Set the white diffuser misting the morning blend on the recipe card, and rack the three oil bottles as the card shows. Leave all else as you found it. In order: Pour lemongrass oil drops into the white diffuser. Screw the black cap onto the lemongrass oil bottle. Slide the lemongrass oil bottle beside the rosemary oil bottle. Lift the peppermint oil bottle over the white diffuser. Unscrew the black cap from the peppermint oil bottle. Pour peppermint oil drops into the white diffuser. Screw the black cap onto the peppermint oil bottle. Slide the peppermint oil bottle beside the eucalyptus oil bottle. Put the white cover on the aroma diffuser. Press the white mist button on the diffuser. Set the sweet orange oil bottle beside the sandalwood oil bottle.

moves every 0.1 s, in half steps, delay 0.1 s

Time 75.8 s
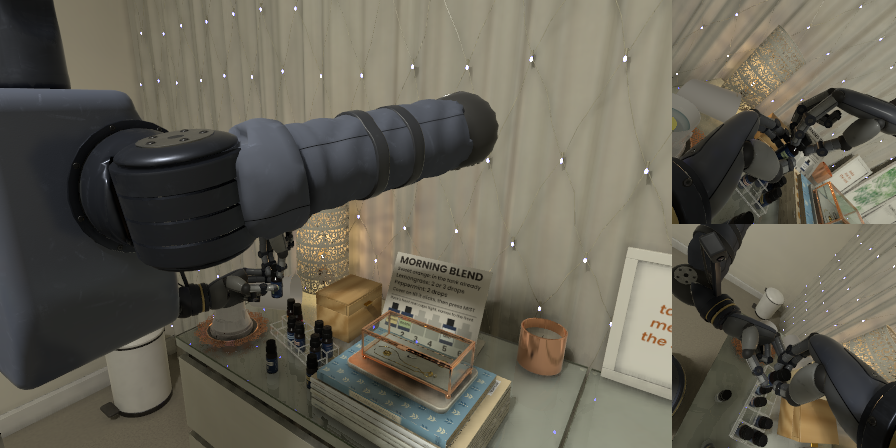C517 R466586452501600500443500582013t514531624i525558625m506561625r490543556l478542551e536510381 L465594452599503483483501401018t515470624i524437625m506437625r490459557l478458551e354561471

R500500502500564500500t503518495 Lt504470488m500515493r500498499
R500500502502564500500
R498498502502564500500t504519494i497490496
R500500502500564500500t505522493i497489496m499490496
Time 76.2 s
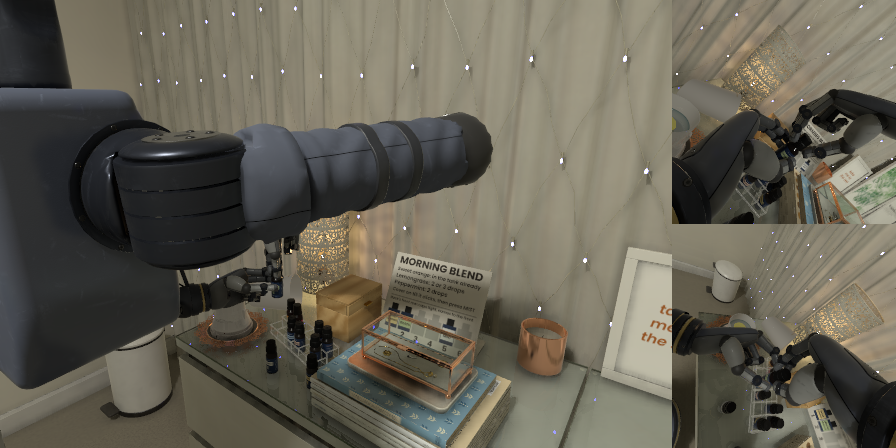C517 R466586452500600501486499599013t513531624i525558625m506561625r490543556l478542551e535516383 L465595452599503484484501401018t515470624i524436625m507437625r490457556l478458550e354561471

R500500502500564500500t505524491i497487495m499489495e471514539
R500500502500564500500t505525491i497487495m499488495
R500500502500562500500
R502500502500562500500t507525490m500488494e455508545
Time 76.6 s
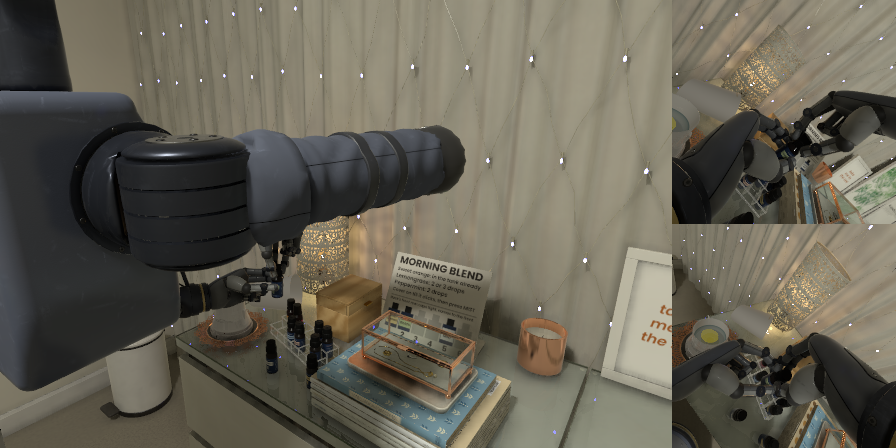C517 R466586453500600501534499594012t512531624i524556625m506561626r490543556l478542551e529521391 L465595452599503483483501401018t516470624i524436625m507437625r490457556l478458550e354562471

R502500500498564500500
R502502500498564500500e454500542
R500502500498548498500t512525491i497490496m499485493
R500498500500522498500
